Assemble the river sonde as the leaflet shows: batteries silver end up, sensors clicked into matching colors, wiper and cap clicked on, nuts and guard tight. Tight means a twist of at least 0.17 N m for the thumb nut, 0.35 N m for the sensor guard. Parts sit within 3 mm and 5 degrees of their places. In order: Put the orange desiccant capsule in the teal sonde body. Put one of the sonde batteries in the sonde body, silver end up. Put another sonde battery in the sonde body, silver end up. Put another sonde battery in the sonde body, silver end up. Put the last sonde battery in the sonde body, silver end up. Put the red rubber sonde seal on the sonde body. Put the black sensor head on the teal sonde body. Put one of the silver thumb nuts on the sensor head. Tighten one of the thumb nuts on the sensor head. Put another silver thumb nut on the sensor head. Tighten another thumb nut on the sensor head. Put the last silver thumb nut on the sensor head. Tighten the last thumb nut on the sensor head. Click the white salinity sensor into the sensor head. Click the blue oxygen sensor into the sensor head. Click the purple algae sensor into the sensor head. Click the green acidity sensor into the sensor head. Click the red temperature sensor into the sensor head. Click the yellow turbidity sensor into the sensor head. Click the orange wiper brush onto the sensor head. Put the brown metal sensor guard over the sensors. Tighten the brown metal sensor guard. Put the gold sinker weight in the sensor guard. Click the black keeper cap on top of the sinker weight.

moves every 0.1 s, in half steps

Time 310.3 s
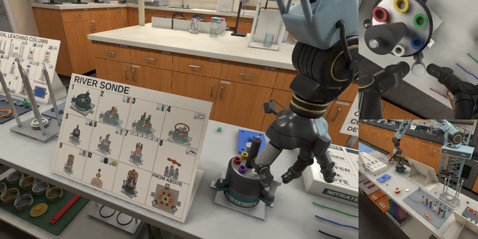C530 R565583341500600500597500525029t500473675i530615665m500525678r470616664e489427326

R500500500500416500500r500506495
R500500500500416500500
R500500500500414500500i500505496
R500498500500416500500i500503497
R500498500500444500500i500504497
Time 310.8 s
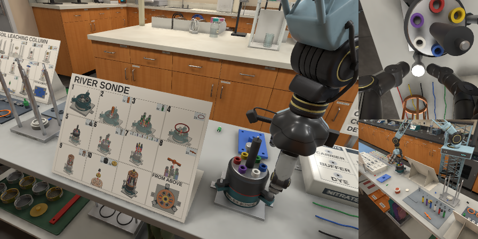C530 R565583341500600500544500590029t500473675i530623658m500525678r470624657e493426316

R498500499500478500500
hold
R500500500
hold
Rt500504500m500497500
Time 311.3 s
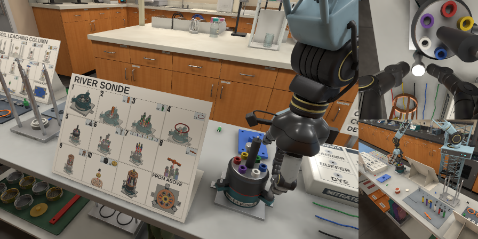C530 R565583341500600500534500594029t500473675i530624658m500525678r470624657e493426314

Rt500507500m500493500
Rm500494501
Rt500502500i500499500m500496499
Rt500506497i500497503m500489495r500496503
R500500500500502500500t500511495i500493505m500481492r500492506
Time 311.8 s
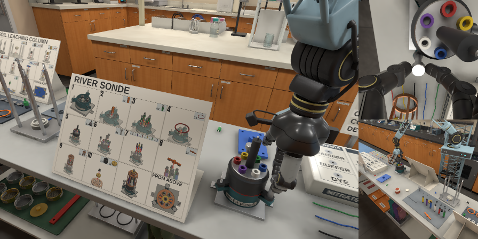C530 R565583341500600500535500594022t500477676i530622660m500522678r470624658e493426314

R498500499500528500500i500492506r500493506
R498498499500560500500t500512496i500492506m500481493r500492506
R500498500500580500500i500492505r500492506
R500498500500586500500i500492505r500492506
R500498500500586500500i500492505r500492505
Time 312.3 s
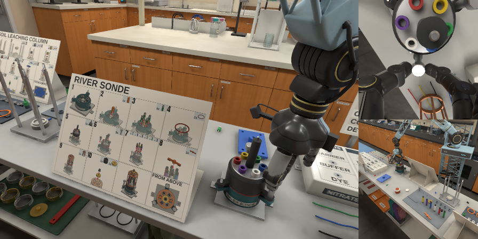C530 R565583341500600500577500564019t500478675i530608669m500520677r470611668e491427321

R500498500500586500500i500492505r500493505
R500498500500586500500i500492504
R500498500500582500500
R500498500500556500500i500496502r500502498
R500498500500524500500i500496502
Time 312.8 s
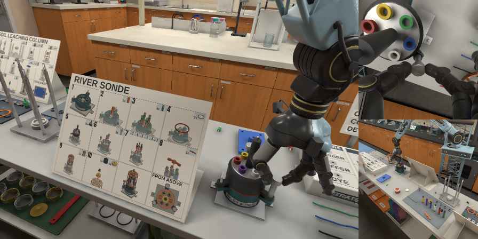C530 R565583341500600500600500501019t500478675i530598675m500520677r470605672e487428331

hold
hold
Rt500508497m500489496r500504498
Rt500501500i500501499m500498500r500502499
Rt500499500m500501500r500501500
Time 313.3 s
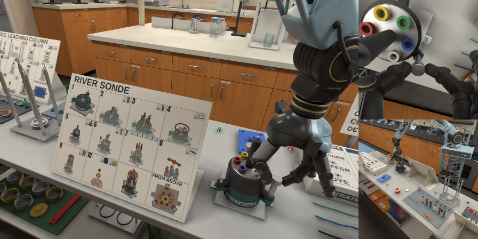C530 R565583341500600500600500496021t500476676i530595676m500521678r470604673e487429331

hold
R498500499t500499499i500501500m500501499
hold
Rt500498500i500505498m500502500r500502499
Rm500502500
R500500500500486500500i500504498r500502499
R500500500500454500500i500513492r500511492
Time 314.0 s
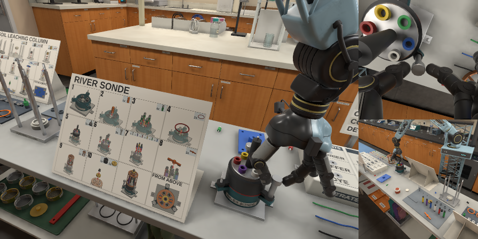C530 R565583341500600500600500497026t500474675i530601674m500524677r470605672e487428331

R500500500500428500500t500499500i500516490r500514490
R501500498500416500500i500516489m500501501r500510493
R500500500500414500500i500512491
R500498500500414500500t500499500i500508493r500506495
R500498500500416500500i500505496r500507494
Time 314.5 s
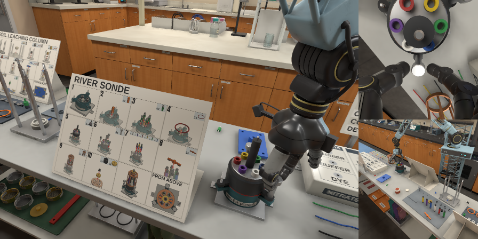C530 R565583341500600500574500567029t500473675i530622660m500525678r470618663e491427321

R500500500500416500500r500507494
R500500500500428500500
R500500500500460500500i500500499
hold
Ri500501499
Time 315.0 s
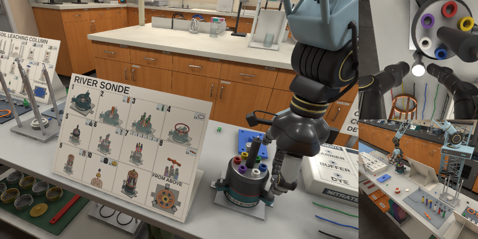C530 R565583341500600500534500594030t500472675i530623658m500525678r470625657e494427314

hold
Rt500502501m500497500
Rt500505501m500495500
Rt500509500m500494500
Rt500506500m500494500
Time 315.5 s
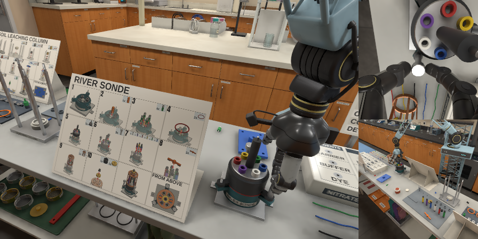C530 R565583341500600500535500594022t500476676i530625657m500522678r470625657e494427314

Rt500502499m500497499
Rt500506497i500497503m500490496r500498501
Rt500511495i500493506m500482492r500494505
Rt500514494i500493506m500479491r500493506
R498498499500512500500t500513495i500492506r500492506
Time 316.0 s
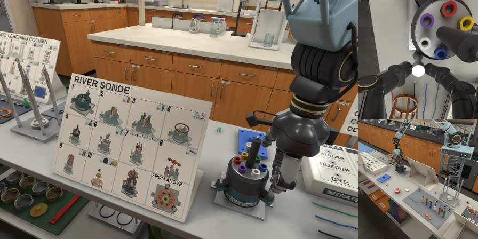C530 R565583341500600500535500594018t500478675i530618662m500520678r470619662e494427314

R498498499500544500500i500492506r500492506
R498498499500572500500i500492506r500492506
R498498499500586500500i500492505r500492505
R498498499500586500500i500492505r500492505
R500498500500586500500i500492505r500492505
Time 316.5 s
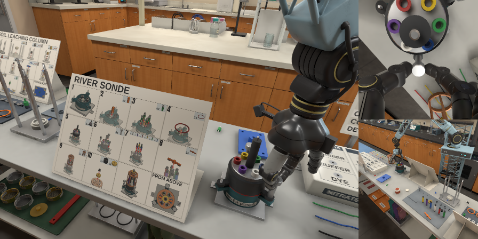C530 R565583341500600500586500551018t500478675i530606671m500520678r470606671e491427322

R500498500500586500500i500492505m500479492r500492504
R500496500500586500500
R500496500498572499500
R500496500498540499500i500499500r500495502
hold
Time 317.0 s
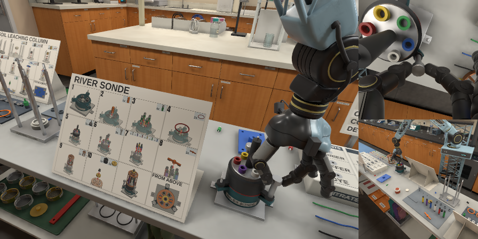C530 R565583341500600500600500496018t500478676i530599675m500520678r470597675e487429331

hold
Rt500511496i500498501m500483493
Rt500505499i500499500m500493498r500501500
R500498500t500499500i500500501m500501500
Ri500501500
hold
Rt500500499m500501500
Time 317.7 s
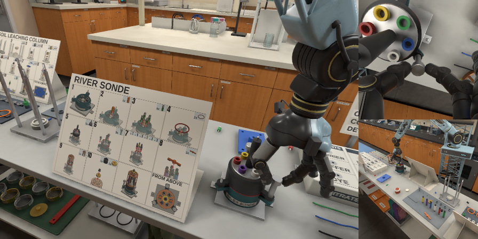C530 R565583341500600500600500496023t500476676i530599675m500522678r470596676e487429331

Rt500498500m500502500
Rt500496500m500504500
Rm500503500
Rt500498500i500509495r500509495
R498500499500498500500i500517489r500517490
R498500499500472500500i500518488r500516490
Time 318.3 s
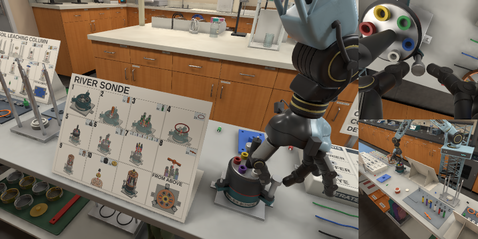C530 R565583341500600500600500499030t500472676i530610668m500525678r470608669e487429331

R498500499500438500500i500515489r500516489
R501500498499418502500i500510492r500512491
R501500498499414502500i500506495r500509493
R500500500502414501500i500503497r500506495
R500498500502416501500
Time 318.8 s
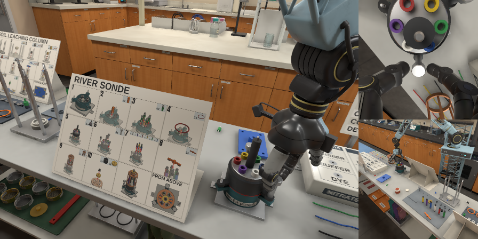C530 R565583341500600500574500567030t500472676i530622659m500525678r470623658e491427322

R501498498500416500500i500502498
R500500500500418500500i500504496
R500500500500444500500
R500498500500476500500
hold
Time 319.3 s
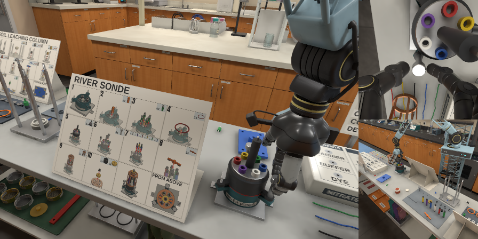C530 R565583341500600499534501594030t500472676i530622660m500525678r470624657e494427314

hold
Rt500501500i500503497m500498500
Rt500505500m500495500
Rm500494500
Rt500505500m500494500
Rt500505500m500499500
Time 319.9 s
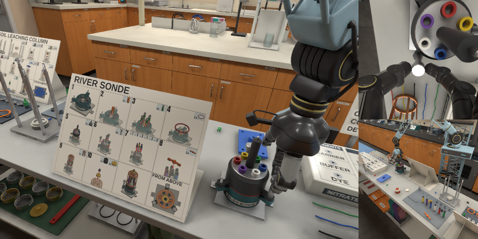C530 R565583341500600499534501594022t500477676i530621661m500522679r470624657e494427315

Rt500504498i500503497m500492497r500499501
Rt500509497i500499500m500485494r500494505
Rt500513495i500496503m500477491r500493506
R500500500500502500500i500494505m500478491r500492506
R499500497500528500500t500513495i500495503r500492506
R499498497500562500500i500497502r500492506
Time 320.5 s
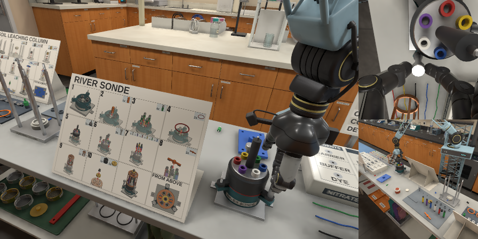C530 R565583341500600500541501591019t500478676i530612668m500520678r470615664e493427315

R500498500500582500500i500497502r500492505
R500498500500586500500i500493504m500478491r500492505
R500498500500586500500i500495503r500492505
R498500499500586500500i500496503r500492505
R498500499498586499500i500495502r500492504
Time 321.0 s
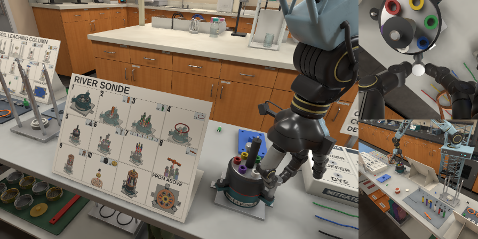C530 R566583341499600500593500537019t500478676i530605672m500520678r470603673e490427325

R497498501498584499500i500498501r500494503
R498498506500558500500m500479492r500495502
R500500506500524500500i500497501r500496502
Ri500497501
R498500504500500500500i500497501
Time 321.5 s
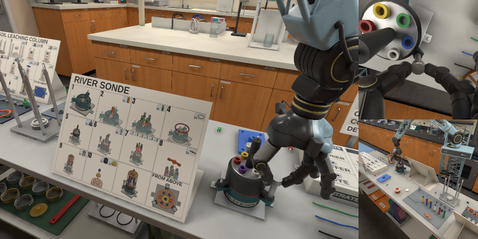C530 R566583340500600500600500496018t500478676i530599674m500519678r470595676e487429331

R500500500i500496502
hold
R499500502
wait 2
Rt500507498m500489497
Rt500500499m500499500
Rt500499500m500501500
hold
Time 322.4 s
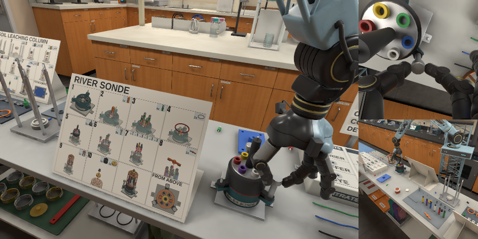C530 R566583340500600500600500496022t500476676i530596676m500521678r470594677e487428331

Rt500499500m500501500
hold
Rt500496500m500504500
Rm500504499
Ri500504498r500504498
Rt500499500i500516491r500516491
R500500500500484500500i500520488r500517491
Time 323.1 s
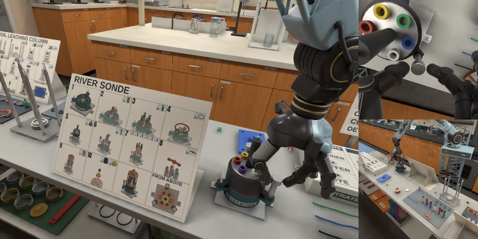C530 R565583340500600500600500496030t500472676i530598675m500525678r470597676e487429331

R500500500500454500500i500519487r500516490
R500498500500434500500i500514490r500515489
R501498498500426500500i500509493r500512490
R500500500500442500500i500505496
R500500500500470500500i500502498r500504496
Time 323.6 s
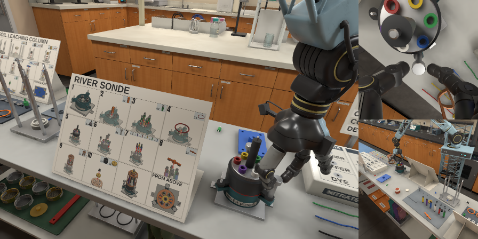C530 R566583341500600500589500546030t500472676i530624658m500526678r470622659e490427324

hold
Ri500501499
Ri500504497r500501500
Rt500504500i500503497m500498501
Rt500507500m500494501
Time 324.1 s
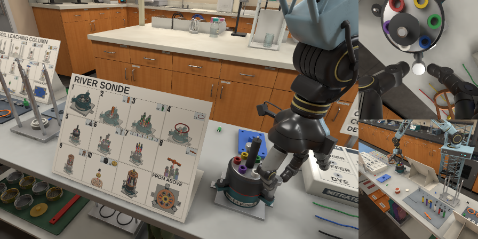C530 R566583341500600500587500549029t500473676i530624657m500525678r470626656e490427324

Rt500510500m500491500
Rt500505500m500494500
Rt500504498i500499501m500493497
Rt500512495i500494505m500479491r500497503
Rt500521490i500493506m500466483r500493506
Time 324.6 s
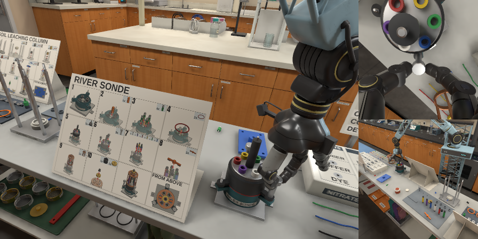C530 R566583341500600500587500549019t500479676i530621660m500521678r470623658e490427324

Rt500523489i500492506m500463481r500491508
R498498499500504500500t500524489i500492506m500463481r500492506
R498498499500508500500i500492506r500492506
R498498499500512500500i500492505r500494504
R498498499500514500500i500492505r500498501
